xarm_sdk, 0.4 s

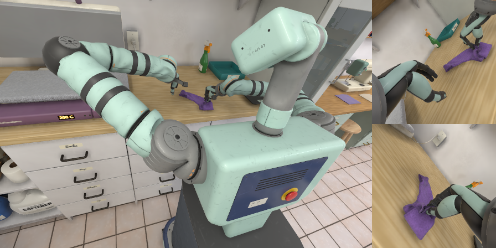R 529 -87 643, 20 2 -98, 96 19 20, 0, tips 13 32 105, 19 42 105, 4 40 105. L 509 110 728, 19 -9 -98, -88 43 -21, 38, tips 13 -14 104, 18 -64 105, 3 -65 106. Base. Camera -159 299 1133, 69 -29 -66, -28 -95 13
right.set_servo_cartesian([529.2, -87.1, 642.8, 168.5, 0.7, 100.8])
right.set_gripper_position(0)
right.move_thumb(12.7, 32.1, 105.1)
right.move_index(18.7, 41.8, 105.4)
right.move_middle(4.1, 40.2, 104.7)
left.set_servo_cartesian([508.5, 109.5, 728.3, -167.8, 0.0, -116.1])
left.set_gripper_position(401)
left.move_thumb(13.2, -13.9, 104.4)
left.move_index(18.1, -64.2, 105.0)
left.move_middle(3.3, -65.0, 105.7)
base.move(0.0, 0.0, 0.0)

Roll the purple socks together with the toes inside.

right.set_servo_cartesian([562.2, -88.2, 633.7, 185.4, 0.2, 104.6])
right.move_thumb(17.8, 70.0, 81.5)
right.move_index(13.7, 16.5, 89.6)
right.move_middle(4.2, 28.2, 97.3)
left.set_servo_cartesian([508.6, 109.6, 728.1, -167.8, 0.0, -116.1])
left.set_gripper_position(400)
left.move_thumb(13.1, -14.1, 104.4)
left.move_middle(3.3, -65.1, 105.7)
base.move(0.1, 0.0, 0.0)
